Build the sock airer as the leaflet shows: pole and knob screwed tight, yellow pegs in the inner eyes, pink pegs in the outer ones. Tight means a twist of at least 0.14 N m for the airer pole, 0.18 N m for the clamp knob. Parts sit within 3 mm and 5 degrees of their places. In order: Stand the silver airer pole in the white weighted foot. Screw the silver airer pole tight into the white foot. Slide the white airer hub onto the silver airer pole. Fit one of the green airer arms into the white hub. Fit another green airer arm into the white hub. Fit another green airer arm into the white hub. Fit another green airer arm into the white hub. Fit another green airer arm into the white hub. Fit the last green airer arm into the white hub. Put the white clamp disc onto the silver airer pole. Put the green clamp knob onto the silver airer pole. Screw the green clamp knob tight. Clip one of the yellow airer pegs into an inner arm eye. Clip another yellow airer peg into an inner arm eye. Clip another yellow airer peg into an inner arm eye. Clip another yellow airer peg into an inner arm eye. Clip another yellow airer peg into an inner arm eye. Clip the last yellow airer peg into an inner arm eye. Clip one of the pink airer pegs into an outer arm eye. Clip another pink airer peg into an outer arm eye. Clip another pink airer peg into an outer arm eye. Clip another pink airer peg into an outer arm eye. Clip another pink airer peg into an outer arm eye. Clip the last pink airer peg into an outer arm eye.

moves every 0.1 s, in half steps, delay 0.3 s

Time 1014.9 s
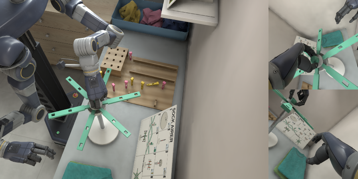C559 R414710298556581483582443500070t515504625i524589626m506589625r490540566l479539560e378734357 L462691350500600499473501596023t515473624i523435625m506435625r490457556l478458551e476684436

L499500502500514500500
L499500502500514500500e506496507
L499500502500514500500
L499500502500514500500
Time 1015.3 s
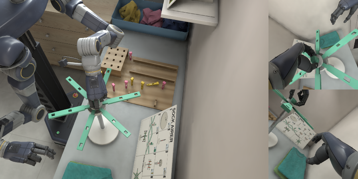C559 R414711298556581483582443500070t515504625i524589626m506589625r490540566l479539560e378734357 L462691350500600500483500599024t515473624i523435625m506435625r490457556l478458551e476684437

L498500501498514501500t500468487
L500502500498514501500
L501502502500514500500
L501500502499514498500
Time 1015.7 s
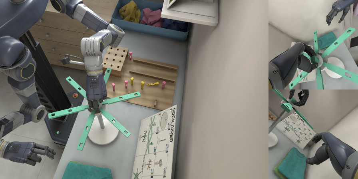C559 R414711298556581483582443500070t515504625i524589626m506589625r490540566l479539560e378734357 L462691350500600500494500600024t515474624i523435625m506435625r490457556l478458551e477683438

L501500502499514498500
L501500502500514500500
L501500502500514500500
L499500502500514500500
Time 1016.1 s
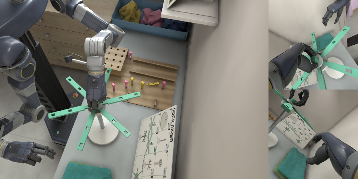C559 R414711298556581483582443500070t515504625i524589626m506589625r490540566l479539560e378734357 L462691350500600500504500600024t515474624i523436625m506435625r490457556l478458551e477684438

L499500502500514500500
L501502502500514500500
hold
hold
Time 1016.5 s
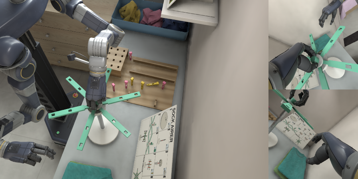C559 R414711298556581483582443500070t515504625i524589626m506589625r490540566l479539560e378734357 L462691350500600500514500599024t515474624i523435625m506435625r490457556l478458551e477684438

hold
L499500502500504500500
L499500502500508500500
L498502501500510500500
L499500502500510500500
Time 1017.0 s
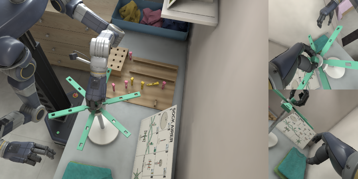C559 R414710298556581483582443500070t515504625i524589626m506589625r490540566l479539560e378734357 L462691350500600500519500598024t515474624i523435625m506435625r490457556l478458551e477684438

L499500502499510498500
L499500502498510501500
L499500502498512501500
L498500501500512500500
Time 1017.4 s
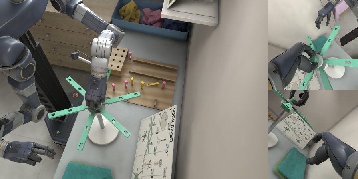C559 R414710298556581483582443500070t515504625i524589626m506589625r490540566l479539560e378734357 L462691350500600500525500597024t515474624i523435625m506435625r490457556l478458551e477683437

L498500501500510500500
L498502501500510500500t498468487i499516495m499515494
L499500502500510500500
L499500502500510500500
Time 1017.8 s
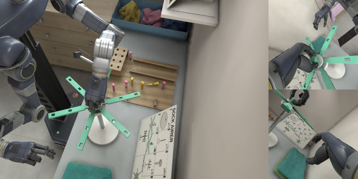C559 R414710298556581483582443500070t515504625i524589626m506589625r490540566l479539560e378734357 L462691350500600500532500595024t516474624i523435625m506435625r490457556l478458551e477683437

L498500501500510500500
L499500502500510500500
L499500502499508498500
hold
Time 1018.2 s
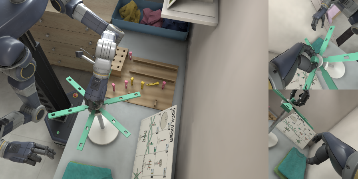C559 R414711298556581483582443500070t515504625i524589626m506589625r490540566l479539560e378734357 L462691350500600500538500592023t516473624i525435625m505435625r490457556l478458551e476683436

L498502501500504500500
hold
L499500502500504500500
L499500502500506500500
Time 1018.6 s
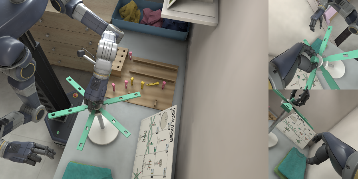C559 R414710298556581483582443500070t515504625i524589626m506589625r490540566l479539560e378734357 L461691350500600500543500590023t516473624i525436625m505435625r490457556l478458551e476682436

L498502501500508500500
L498502501500508500500t497468487i497514495m501516493
L499502502500508500500
hold
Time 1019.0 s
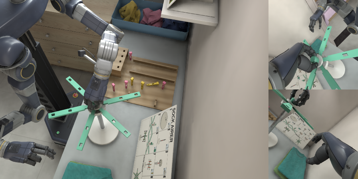C559 R414711298556581483582443500070t515504625i524589626m506589625r490540566l479539560e378734357 L461691350500600500545500589023t516473624i525436625m505435625r490457556l478458551e476682436

L498502501500504500500
L499500502500504500500
L499500502500504500500
L498502501500506500500
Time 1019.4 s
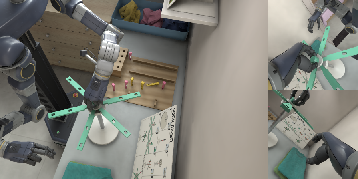C559 R414711298556581483582443500070t515504625i524589626m506589625r490540566l479539560e378734357 L462691350500600500549500587023t516473624i525436625m506435625r490457556l478458551e476682435

hold
L499502502499504498500
L499502502499504498500t496468487i497515495
L499502502500504500500
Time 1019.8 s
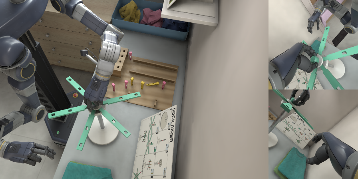C559 R414711298556581483582443500070t515504625i524589626m506589625r490540566l479539560e378734357 L462691350499600500551501586023t516473624i525436625m506435625r490457556l478458551e476682435

L499502502500506500500
L499502502500506500500
L498500501500506500500
L496500501500510500500
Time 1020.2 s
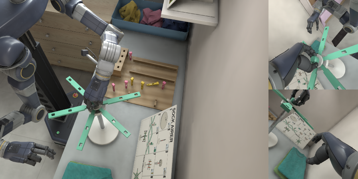C559 R414711298556581483582443500070t515504625i524589626m506589625r490540566l479539560e378734357 L462691350500600499553501585023t515473624i525436625m506435625r490457556l478458551e476682435

L496502501500512500500
L496502501500510500500
L496500501500508500500
hold
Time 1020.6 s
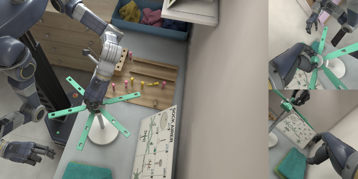C559 R414711298556581483582443500070t515504625i524589626m506589625r490540566l479539560e378734357 L462691350500600499557501582023t514473624i525436625m506435625r490457556l478458551e476681434

L497502503500504500500
L497502503500504500500
L497502503500506500500t499469488i496516494
hold
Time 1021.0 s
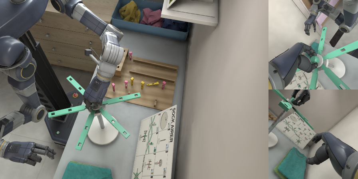C559 R414711298556581483582443500070t515504625i524589626m506589625r490540566l479539560e378734357 L462691350500600499560501580023t514473624i525436625m506435625r490457556l478458551e475680433

L496502501502504499500
L496502501501504498500
L497502503499506498500
hold
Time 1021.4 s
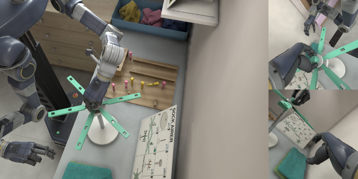C559 R414711298556581483582443500070t515504625i524589626m506589625r490540566l479539560e378734357 L462691350499600499562501578023t514473624i524435625m506435625r490457556l478458551e475680433

L498502501500504500500
L498502501500506500500
L499502502500508500500
L499502502500508500500e502490499
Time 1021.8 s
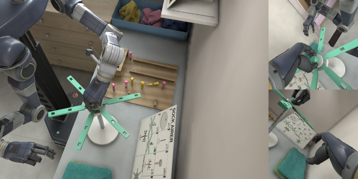C559 R414711298556581483582443500070t515504625i524589626m506589625r490540566l479539560e378734357 L462691350500600500564500577023t514473624i524435625m506436625r490457556l478458551e475680433

L498502501500510500500
L497502503500510500500
L497502503500508500500
L497502503500506500500
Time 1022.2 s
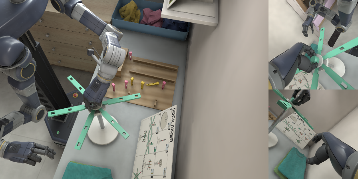C559 R414710298556581483582443500070t515504625i524589626m506589625r490540566l479539560e378734357 L462691350500600500567500574023t515473624i524435625m506436625r490457556l478458551e475679432

L497502503500506500500
hold
L497502503500504500500
L497502503500506500500
